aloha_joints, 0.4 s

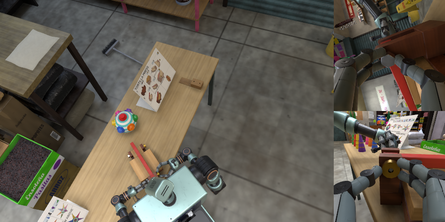R joints -15 7 87 98 -88 -24, 316 -52 104, 5 100 0, 100 -4 9, 24, tips 0 -20 145, 12 20 146, -12 21 146. L joints -10 7 82 96 -93 -132, 323 49 102, -4 -100 0, 40 -2 -91, 14, tips 0 16 145, 12 -14 146, -12 -16 145. Torso joints 800. Base. Camera -167 4 1845, 43 -19 -88, -59 -80 -11
[-0.180, 0.116, 1.432, 1.669, -1.628, -2.306, 0.11, 0.000, 0.016, 0.145, 0.012, -0.014, 0.146, -0.012, -0.016, 0.145, -0.266, 0.129, 1.510, 1.710, -1.535, -0.415, 0.19, 0.000, -0.020, 0.145, 0.012, 0.020, 0.146, -0.012, 0.021, 0.146, 0.800, 0.000, 0.000, 0.000]

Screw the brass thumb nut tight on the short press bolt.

[-0.180, 0.119, 1.430, 1.674, -1.629, -2.308, 0.00, 0.000, -0.008, 0.133, 0.012, 0.003, 0.139, -0.012, 0.006, 0.136, -0.263, 0.126, 1.502, 1.710, -1.535, -1.324, 0.21, 0.000, -0.022, 0.145, 0.012, 0.022, 0.146, -0.012, 0.023, 0.146, 0.800, 0.000, 0.000, 0.000]
